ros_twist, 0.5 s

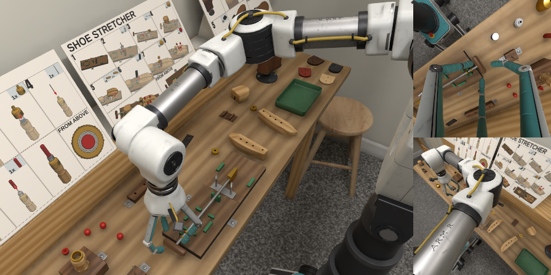R 417 218 86, 0 0 -100, 92 40 0, 50, tips 0 -32 200, 27 15 199, -27 15 199. Base. Camera 125 551 835, 36 -62 -69, -87 -50 0

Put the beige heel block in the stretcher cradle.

twist: {linear: {x: 0.043, y: -0.235, z: 0.006}, angular: {x: 0.00, y: 0.00, z: -1.54}}
gripper: {position: 0.075}
thumb: {thumb_x: 0.000, thumb_y: -0.013, thumb_z: 0.000}
index: {index_x: 0.012, index_y: 0.006, index_z: 0.000}
middle: {middle_x: -0.011, middle_y: 0.008, middle_z: 0.000}
cmd_vel: {linear: {x: 0.000, y: 0.000}, angular: {z: 0.000}}
